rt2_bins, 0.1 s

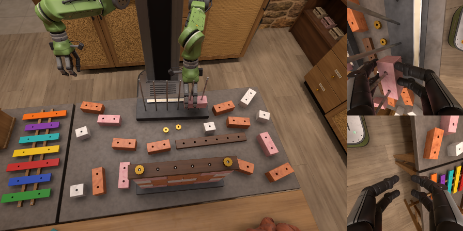R 377 -419 108, 34 -2 -94, 94 -7 34, 24, tips 18 -20 146, 18 20 147, -18 20 146, -18 -20 146. L 527 124 97, 33 4 -94, -94 7 -32, 34, tips 19 -14 132, 18 -64 148, -18 -61 148, -18 -9 133. Base. Camera 995 10 782, -48 5 -88, 5 100 2

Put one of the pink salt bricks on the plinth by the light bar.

0 128 128 128 128 128 128 206 128 128 128 128 128 128 128 128 128 128 128 128 128 128 119 128 128 128 215 128 128 128 128 128 128 128 128 128 128 128 128 128 128 128
